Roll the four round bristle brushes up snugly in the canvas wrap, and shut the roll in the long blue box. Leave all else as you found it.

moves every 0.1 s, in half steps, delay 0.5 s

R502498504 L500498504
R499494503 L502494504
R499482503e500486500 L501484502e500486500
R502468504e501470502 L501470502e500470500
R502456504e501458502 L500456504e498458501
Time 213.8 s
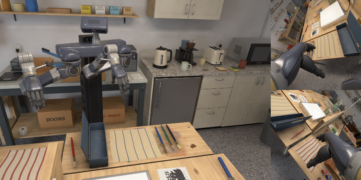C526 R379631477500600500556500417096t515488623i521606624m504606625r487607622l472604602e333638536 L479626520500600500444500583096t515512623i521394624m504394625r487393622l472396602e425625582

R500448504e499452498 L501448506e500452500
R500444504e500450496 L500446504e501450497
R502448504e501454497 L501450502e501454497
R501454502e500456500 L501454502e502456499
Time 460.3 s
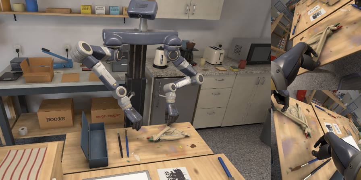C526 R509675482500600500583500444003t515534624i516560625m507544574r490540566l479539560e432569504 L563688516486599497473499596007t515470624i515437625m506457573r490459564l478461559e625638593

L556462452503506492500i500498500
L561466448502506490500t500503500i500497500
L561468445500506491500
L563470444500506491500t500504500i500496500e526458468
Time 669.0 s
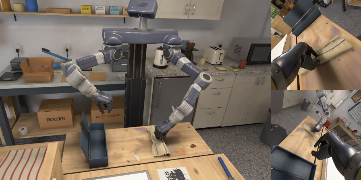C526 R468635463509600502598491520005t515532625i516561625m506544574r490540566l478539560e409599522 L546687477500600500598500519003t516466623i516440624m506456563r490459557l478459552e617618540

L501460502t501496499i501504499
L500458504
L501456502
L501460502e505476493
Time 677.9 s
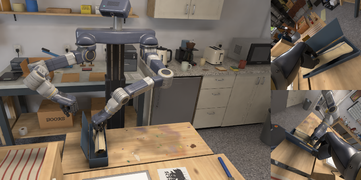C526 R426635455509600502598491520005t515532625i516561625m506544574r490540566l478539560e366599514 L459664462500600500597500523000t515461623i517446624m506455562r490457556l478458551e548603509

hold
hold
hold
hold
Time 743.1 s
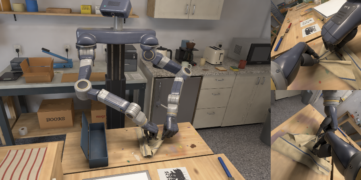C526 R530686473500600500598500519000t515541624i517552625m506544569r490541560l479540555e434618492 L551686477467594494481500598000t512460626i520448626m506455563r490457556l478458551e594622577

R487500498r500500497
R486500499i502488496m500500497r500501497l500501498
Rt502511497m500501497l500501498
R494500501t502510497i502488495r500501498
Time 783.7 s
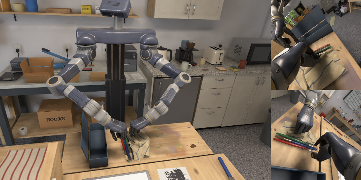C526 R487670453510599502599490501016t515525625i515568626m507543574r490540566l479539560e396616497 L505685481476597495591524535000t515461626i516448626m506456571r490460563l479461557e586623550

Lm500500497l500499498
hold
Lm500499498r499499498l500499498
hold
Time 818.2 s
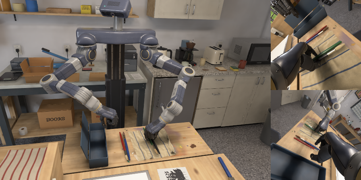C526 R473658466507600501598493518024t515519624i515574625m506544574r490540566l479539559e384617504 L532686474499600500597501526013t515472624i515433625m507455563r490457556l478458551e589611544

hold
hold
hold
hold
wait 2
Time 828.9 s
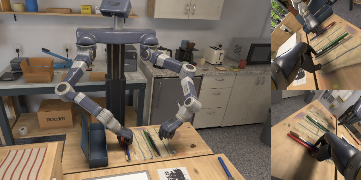C526 R494691466500600500598500521012t515527624i515566625m507544572r490540564l479539557e406626499 L551672461499600500597501526024t515481624i515426626m507457574r490460566l479461560e588604538

Rm500500497r500501497l500500498
hold
Rm500500497l500501498
hold
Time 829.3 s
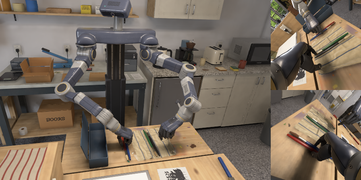C526 R494690466500600500598500521012t515528624i515566625m507544569r490540561l479540555e405626499 L551672461499600500597501526024t515481624i515426626m507457574r490460566l479461560e588604538

R498498501m500501498r499501499
R498486501
R501472502r500501499l500501500
R517468507t501510497r500502499
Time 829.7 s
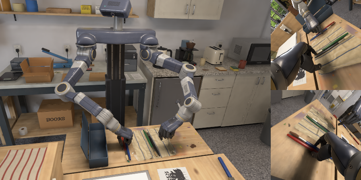C526 R494690466500600500598500521012t515528624i515566625m507544565r490541557l479540552e405626499 L551672461499600500597501526024t515481624i515426626m507457574r490460566l479461560e588604538

R535472511
R551480511500498500500
R561488513500496500500e551486480
R565492516e556486482
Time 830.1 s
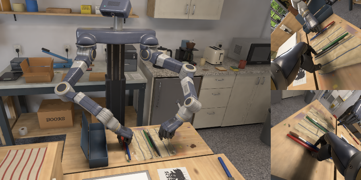C526 R494688466500600500598500521013t515528624i515566626m507545562r490542556l478541551e405625499 L551672461499600500597501526024t515481624i515426626m507457574r490460566l479461560e588604538

R564492514500498500500e556490486
R562492515499498498500e558492490
R562492515499498498500e559490492
R562492515499498498500
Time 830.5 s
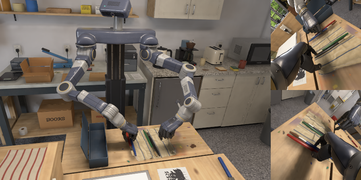C526 R505684468500600500597500523013t515528624i515567626m507545562r490543556l478542551e412623495 L551672461499600500597500526024t515481624i515426626m507457574r490460566l479461560e588604538

R558496515
R545504512500498500500t501509498
R531508511
R514506506
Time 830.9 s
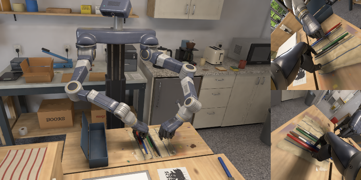C526 R519682471500600500597500524013t515528624i515567626m507545562r490543556l478542551e424620492 L551672461499600500597501525024t515481624i515426626m507457574r490460566l479461560e588603538

hold
Ri501490497
R497498504
hold
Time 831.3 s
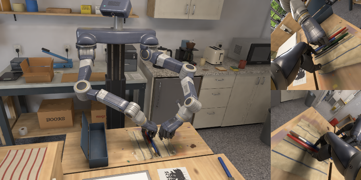C526 R529683473500600501597500526013t515528624i515566626m507545562r490543556l478542551e433620493 L551672461499600500597501526024t515481624i515426626m507457574r490460566l479461560e588604538

Rt501510498
hold
hold
hold
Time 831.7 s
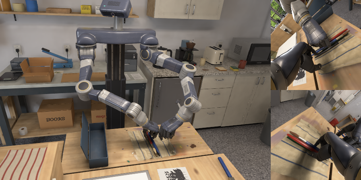C526 R530683473500600500597500526013t515528624i515566625m507545562r490543556l478542551e435620493 L551672461499600500597501526024t515481624i515426626m507457574r490460566l479461560e588604538

hold
hold
hold
hold
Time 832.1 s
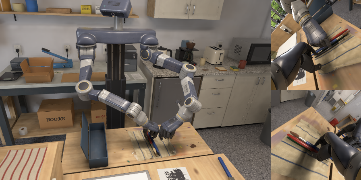C526 R530684474500600500597500525013t515527624i515566625m507545562r490543556l478542551e435620493 L551672461499600500597501526024t515481624i515426626m507457574r490460566l479461560e588604538

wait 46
Rt500510497
hold
hold
hold
hold
Rt501510498
hold
hold
hold
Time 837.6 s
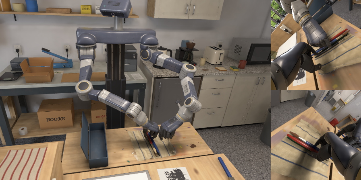C526 R530684474500600500597500525013t514527624i515566625m507545562r490543556l478542551e435620493 L551672461499600500597501526024t515481624i515426626m507457574r490460566l479461560e588604538

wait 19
Rt502511498
hold
hold
Rt501510497
hold
Rt500510497
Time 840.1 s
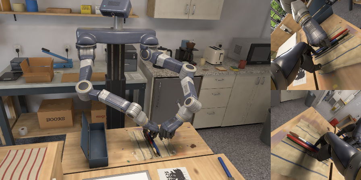C526 R530684474500600500597500525013t514527624i515566625m507545562r490543556l478542551e435620493 L551672461499600500597501526024t515481624i515426626m507457574r490460566l479461560e588604538

hold
hold
hold
hold
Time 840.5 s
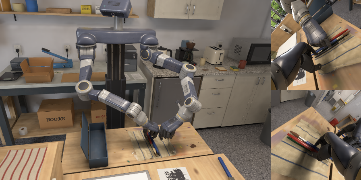C526 R530684474500600500597500525013t515528624i515566625m507545562r490543556l478542551e435620493 L551672461499600500597501526024t515481624i515426626m507457574r490460566l479461560e588604538

hold
hold
hold
hold
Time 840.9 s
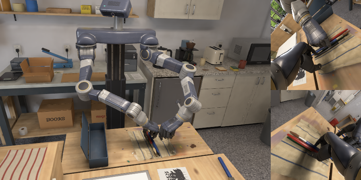C526 R530684474500600500597500525013t515528624i515566625m507545562r490543556l478542551e435620493 L551672461499600500597501526024t515481624i515426626m507457574r490460566l479461560e588604538

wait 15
R498508501499496498500
R498516501499494498500
R497516504500496500500
R496510502
hold
hold
hold
hold
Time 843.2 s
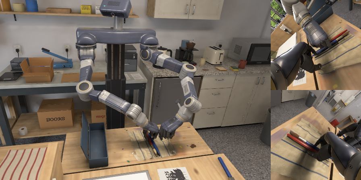C526 R531686473500600500596499528013t515528624i515566625m507545562r490543556l478542551e437621494 L551672461499600500597501526024t515481624i515426626m507457574r490460566l479461560e588604538

hold
hold
hold
hold
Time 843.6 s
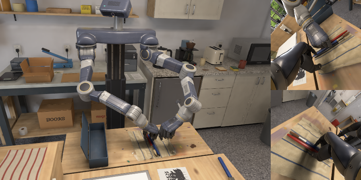C526 R530687473500600500596500528013t515528624i515566625m507545562r490543556l478542551e437622494 L551672461499600500597501526024t515481624i515426626m507457574r490460566l479461560e588604538

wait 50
R496500502501500497500t500508498i501492498
R496500500501500493500t500503499i500497499
R493500499502500487500t500499500i500501500
R491502500505500484500
R489504501506500481500t500498500i500502500
R489504501505500479500t500499500i500501500
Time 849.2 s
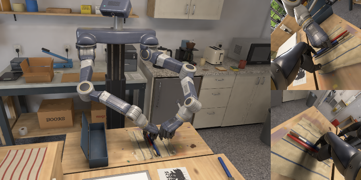C526 R530687473500600500596500528013t515528624i515566625m507545562r490543556l478542551e437622494 L551672461499600500597501526024t515481624i515426626m507457574r490460566l479461560e588604538

R491502500504500482500t500495500i500505500m500500501
R493502499504500486500t500495500m500499505r500500503l500500503
R496500500503500492500m500498507r500498506l501498505
Rm500498508r500496505l500499503e501496497
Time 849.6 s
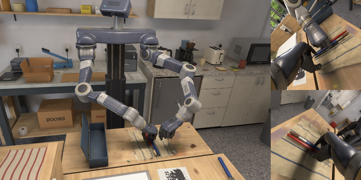C526 R530687473508600502596491528015t515526624i515568625m507545562r490543556l478542551e434625496 L551672461499600500597501526024t515481624i515426626m507457574r490460566l479461560e588604538

Rm500500506r500498505l501498505
Rm499501505r500501503
Rr500501503
Rr500500502l500500502
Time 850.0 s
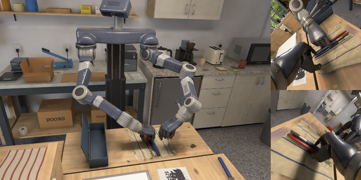C526 R529688473521598506594478528021t514522624i515572625m507545564r490543556l478542552e430630499 L551672461499600500597501526024t515481624i515426626m507457574r490460566l479461560e588604538

Rm500500501
Rr500499501
R497488504
R496472505
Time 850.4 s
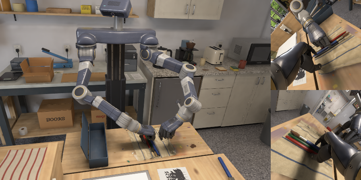C526 R529688473523597506593477528023t514520624i515573625m507543572r490541563l479539557e429630499 L551672461499600500597501526024t515481624i515426626m507457574r490460566l479461560e588604538

R483460516r500500501
R467456536501500502500t500499500i500501500 L496498502
R447466550498500510500 L471502488
R435486552496502518500e436486498 L434512465
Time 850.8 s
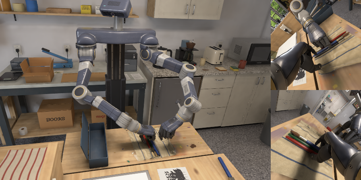C526 R529688473522597506593477527023t514520624i515574625m506543574r490540565l478539559e429630499 L551672461499600500597501526024t515481624i515426626m507457574r490460566l479461560e588604538

R429502549494502523500t501498500i500501500e441480495 L408520458i500499500
R426510544492502527500 L398524465
R445510533493502522500 L395528476498498501500t500501500e451516458
R475502518 L396528483e451514463
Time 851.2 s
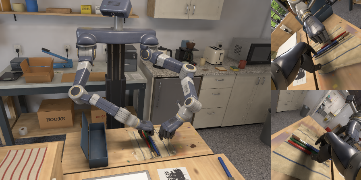C526 R526681476522597506593477527023t514520624i515574625m506543574r490540566l478539559e422629498 L551673461499600500597501526024t515481624i515426626m507457574r490460566l479461560e588604538

R495500507502500504500 L426520492e461514473
L468508499e482506487
L494500501
hold
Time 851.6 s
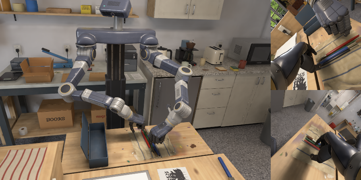C526 R509681488504600500596496526026t515518624i515575625m506543574r490540566l478539559e407625498 L531677453499600501597501526025t515481624i515425626m507456574r490460566l479461560e576607526

hold
hold
R496518502 L498516501
R496534502 L496534502
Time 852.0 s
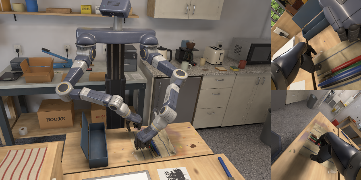C526 R507681489501600501597498526026t515518624i515576625m506543574r490540566l478539559e407625498 L518681450499600500596501526026t515481624i515425626m507456574r490460566l479461560e572608523

R496536502 L496536502
R498530501 L499528503
R499524503 L499524503
R499520503 L499520503
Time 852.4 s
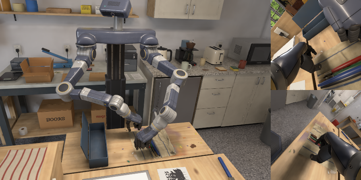C526 R507681489501600501597499526026t515518624i515576625m506543574r490540566l478539559e407625498 L518681451499600500596501526026t515481624i515425626m507456574r490460566l479461560e572608523

R499512503 L499510503
hold
R504504503 L506504503
R511504503t500501501e511496494 L512504505
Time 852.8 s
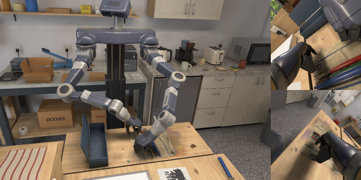C526 R507688489501600501597498526026t515518624i515576625m506543574r490540566l478539559e408629500 L517688450499600500596501526026t515481624i515425626m507456574r490460566l479461560e569613523

R514504504 L517504507
R514504506t500503500i500499500 L517504507t500503501
Rt500510499i501494499m500500499r500500499
Rt500516498i501488498m500500497r500500497l501500498 Lt500504501
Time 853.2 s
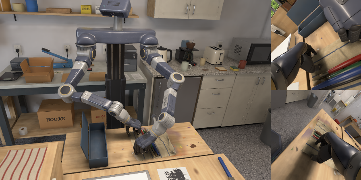C526 R507691489501600500597499526027t515518624i515576625m506543574r490540566l478539559e409630501 L517691450499600500597501526026t515481624i515425626m507456574r490460566l479461560e568614523

Rt501522496i502483496 Lt500505501
R502504504t501517497i501489498m500500497r500500497l501500497 Lt500506501
Rt501508499i500496500m500500497r500500497 Lt500507501
Rt500505500i500497500m500500497r500500497l500500498 Lt499498501i500506500
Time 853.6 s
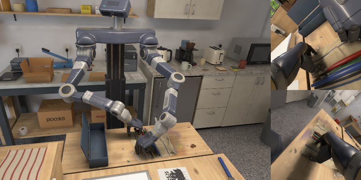C526 R509690489501600500597499526031t515513625i515575625m506543574r490540566l478539559e411629499 L520691451499600500597501526024t515479624i515424626m507456574r490460566l479461560e569614524

Rt501516495i502485495m500500497r500500497l500500498 Lt500489500i501513500
Rt503528488i505473487m500500497r500500497l500500498 Lt500488500i501513500
Rt503526488i504475488m500500497l500501498 Lt500490498i501508498
Rt503524489m500500497r500501497l500501498 Lt502475492i503521492m500500498r500500497l500500498
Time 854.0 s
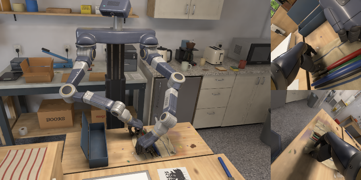C526 R509691489501600500597499526005t516531622i517560622m506543571r490540563l479539557e411629500 L520690451499600500596501526023t515479624i515425626m507456574r490460566l479461560e569614524

Rt503525488i504477488l500501498 L497506504t504464485i506531485m500500497
Ri504477488m500501498l500501498 Lt504467484i506529485m500500497r500500497l501500497
Rt502523490i503479490r499501499 Lt504473487i505523488m500500497r500500497l501499497
Rt502519492i503482492m500501498l500501499 Lt503474487m500500497r500500497
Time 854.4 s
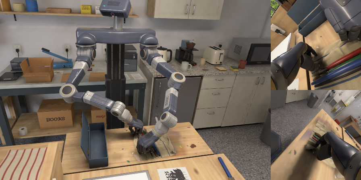C526 R510691490501600501597499526000t516539621i517553621m506543567r490540560l479540555e411629500 L521690451499600500596501526013t515474625i515435626m507456574r490460566l479461560e569614524

Rt501515495i502486495m500501499 Lt503476489i504521490m500500497r500500497l500500498
Rt501511497i502490497r500501499 Lt502480491i503518492m500500497r500500497l500500498
Rt501506499i501494499 Lt501485494i502513495m500500497l500500498
Rt500504499i500497499r500501499 Lt501490497i501509497m500500497r500499497l500499498
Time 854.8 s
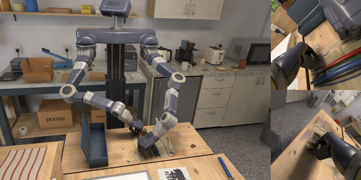C526 R510691489501600501597498526000t516539621i518553622m506544564r490541557l478541552e411629500 L521691451499600500596501526000t516460622i517447622m507456571r490460564l479461558e569614524

Rt500502500i499498500r500501500 Lt499494499i499505499m500500497l500499498
R498500501t500506498i500494498m500500501 L499500503m500500497l500499498
R496500500t501507498i501493498 L496500502m500499498r499499499
L496500502t501492498i501506498l500499499
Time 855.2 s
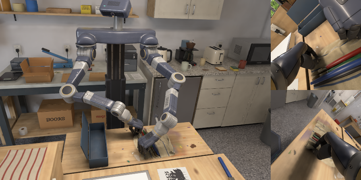C526 R510691489501600501597498526000t516539623i518553624m506545563r490542556l478542551e411629500 L520691451499600500596501526000t517460622i518446623m507456567r490460560l479460554e569614524

Ri501493497m500500499
Rt501508498i501492497 Lr500499499
Li501507498
Lr500498499
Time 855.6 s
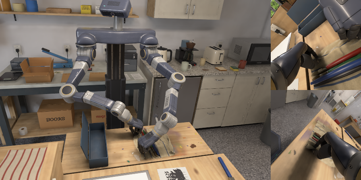C526 R510691489501600501597499526000t515539623i517553624m506545563r490543556l478542551e411629500 L520691451499600500596501526000t516461623i517446624m507456564r490459557l478459552e569614524

hold
Rt501508497 L499500503t500491497
R504494503 L502494504
R509484504 L509486504
R514476506 L514478506
R520476508 L520474508e516484505
R523476508 L521474509e516482505
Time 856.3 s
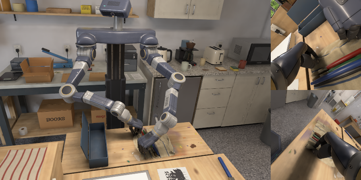C526 R509691489501600501597498526000t515539623i517554624m506545562r490543556l478542551e411629500 L520691451499600500596501526000t516461624i517447624m507455563r490457556l478458551e569614524

R523476508 L523476508t501491497e515486508
R515482508 L517484507e509494504
Le502496499
Li501508497
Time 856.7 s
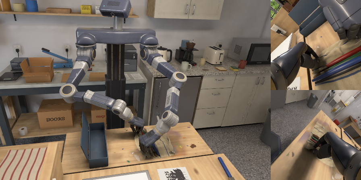C526 R512687490501600501597498526000t515539623i517553624m506545562r490543556l478542551e413628498 L523687452499600500597501526000t515461624i517447624m507455563r490457556l478458551e573612525

L496498502
hold
hold
hold
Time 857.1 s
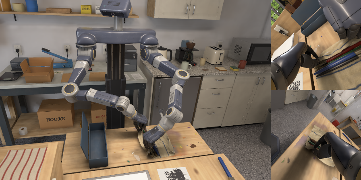C526 R516683491501600501597499526000t515539623i517553624m506545562r490543556l478542551e415626497 L527684453499600500596501526000t515461624i517447624m507455563r490457556l478458551e575610527

R514492506 L512494505
R527486508 L523490510
R531490511 L528492510
R528500510 L525498509
R523506508e525494496 L521504509
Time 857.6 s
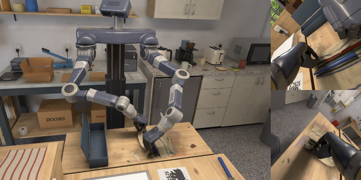C526 R516683491501600501597498526000t515539623i517553624m506545562r490543556l478542551e415626497 L527684453499600500597501526000t515461624i517447624m507455563r490457556l478458551e575610527

R517508507 L514506506
R509504504
hold
L497498504500500500500
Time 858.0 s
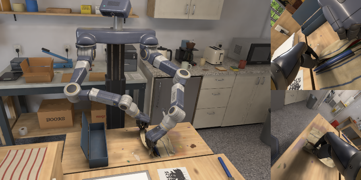C526 R521682492501600501597499526000t515539623i517553624m506545562r490543556l478542551e419625495 L531682454499600500596501526000t515461624i517447624m507455563r490457556l478458551e578609528

hold
L499498503
hold
R499500503
